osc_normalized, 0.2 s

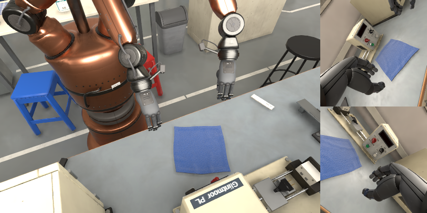R 525 123 141, 2 0 -100, 100 -3 2, 30, tips 13 19 104, 18 61 106, 3 62 105, -10 62 102. L 515 376 156, 1 0 -100, -90 44 -2, 30, tips 13 -19 104, 18 -61 106, 3 -62 105, -10 -62 102. Camera 881 20 670, -59 21 -78, 38 92 -4

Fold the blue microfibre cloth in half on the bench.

[-0.016, 0.201, -0.155, 0.002, -0.007, -0.011, 0.31, 0.001, 0.002, -0.001, 0.000, 0.002, -0.007, 0.000, -0.004, 0.000, 0.000, 0.000, 0.000, 0.153, -0.029, -0.191, -0.009, -0.009, -0.172, 0.32, 0.001, 0.004, -0.001, 0.000, -0.002, -0.008, 0.000, 0.000, 0.000, 0.000, 0.000, 0.000]
